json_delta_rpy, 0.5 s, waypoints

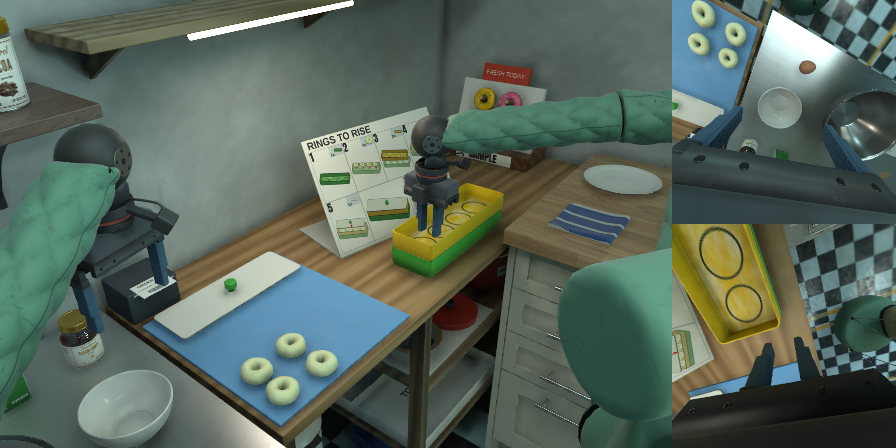R 526 -625 146, 0 -1 -100, -95 31 0, 29. L 740 -8 296, 0 0 -100, 0 100 0, 110. Base. Camera 159 413 759, 44 -76 -48, -88 -48 -4

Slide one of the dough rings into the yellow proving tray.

{"right": {"position": {"x": 23.3, "y": 112.8, "z": -1.3}, "rotation": {"roll": 0.4, "pitch": 0.3, "yaw": -8.3}, "grip": 0.44}, "left": {"position": {"x": 0.0, "y": -0.1, "z": -0.1}}, "base": {"forward": -0.1, "left": 0.1, "turn_left": 0.0}}
